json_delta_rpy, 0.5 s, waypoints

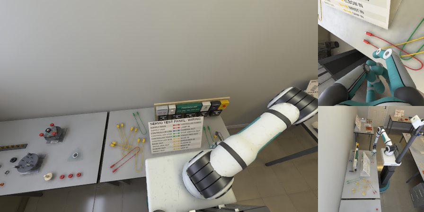R 233 -252 928, 1 50 -86, -59 -70 -41, 22, tips 0 31 90, 19 -6 146, -1 -6 126, -12 17 146, 15 6 108. Base. Camera 14 173 1876, 59 -9 -80, -14 -99 0

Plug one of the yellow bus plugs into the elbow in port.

{"arm": {"position": {"x": 1.1, "y": 55.1, "z": -54.6}, "rotation": {"roll": -0.3, "pitch": 0.2, "yaw": 0.1}, "grip": 0.18, "thumb": {"thumb_x": 0.0, "thumb_y": -2.2, "thumb_z": 9.7}, "index": {"index_x": -0.1, "index_y": 0.1, "index_z": 0.0}, "middle": {"middle_x": -10.1, "middle_y": -9.0, "middle_z": -16.9}, "ring": {"ring_x": 0.0, "ring_y": -0.1, "ring_z": 0.0}, "little": {"little_x": 4.9, "little_y": 0.7, "little_z": -14.1}}, "base": {"forward": -0.1, "left": 0.0, "turn_left": 0.0}}
